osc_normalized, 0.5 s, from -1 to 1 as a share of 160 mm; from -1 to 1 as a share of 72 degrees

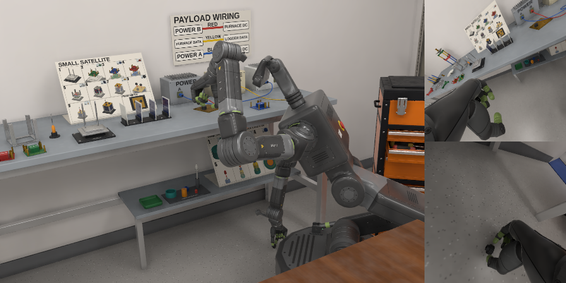R 330 -359 34, 9 22 -97, -23 -94 -24, 16, tips 16 25 124, 16 69 125, 6 44 73, -10 40 65, -21 39 59. L 450 312 964, 0 0 -100, -92 40 0, 18, tips 17 -24 107, 17 -70 108, 6 -43 74, -10 -40 66, -22 -39 60. Base. Camera -4 1652 1341, 30 -90 -33, -95 -30 -4

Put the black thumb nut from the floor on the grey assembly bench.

[-0.003, -0.001, -0.080, 0.000, 0.000, 0.000, 0.52, -0.006, -0.075, 0.014, -0.013, 0.064, 0.014, 0.000, 0.001, 0.025, 0.000, 0.000, 0.018, 0.002, 0.000, 0.017, -0.001, 0.003, -0.001, 0.000, 0.000, 0.000, 0.62, 0.000, 0.000, 0.000, 0.000, 0.000, 0.000, 0.000, 0.000, 0.000, 0.000, 0.000, 0.000, 0.000, 0.000, 0.000, 0.000, 0.000, 0.000]
